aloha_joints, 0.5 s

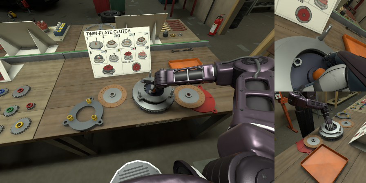R joints 89 52 -114 113 45 -67 108, 496 -208 916, -5 14 -99, 86 -50 -12, 81, tips 39 1 104, 19 100 99, 0 101 103, -12 95 101, -32 103 71. Torso joints 717. Base. Head -13 52. Camera 126 -23 1431, 60 -14 -79, -23 -97 0
[1.546, 0.914, -1.995, 1.964, 0.788, -1.178, 1.890, 1.00, 0.039, 0.001, 0.104, 0.019, 0.100, 0.099, 0.000, 0.101, 0.103, -0.012, 0.095, 0.101, -0.032, 0.103, 0.071, 0.717, 0.000, 0.000, 0.000, -0.231, 0.907]

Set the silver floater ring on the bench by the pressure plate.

[1.555, 0.915, -1.980, 1.958, 0.845, -1.163, 1.880, 1.00, 0.050, -0.025, 0.089, 0.019, 0.100, 0.099, 0.001, 0.122, 0.091, -0.016, 0.117, 0.087, -0.032, 0.103, 0.071, 0.717, 0.000, 0.000, 0.000, -0.231, 0.907]
